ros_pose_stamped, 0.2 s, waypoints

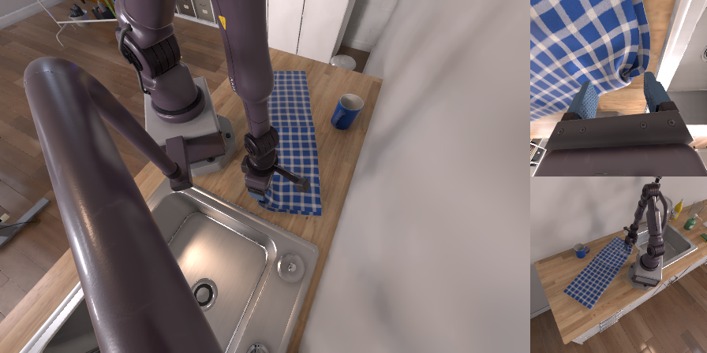R 147 -229 66, 0 0 -100, -60 -80 0, 72. Camera 90 -421 506, 14 42 -90, 95 -31 0
pose: {position: {x: 0.1468, y: -0.2286, z: 0.0661}, orientation: {x: -0.948, y: 0.317, z: 0.000, w: 0.001}}
gripper: {position: 0.0719}

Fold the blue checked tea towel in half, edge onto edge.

pose: {position: {x: 0.1408, y: -0.2340, z: 0.0641}, orientation: {x: -0.897, y: 0.442, z: -0.001, w: 0.001}}
gripper: {position: 0.0639}
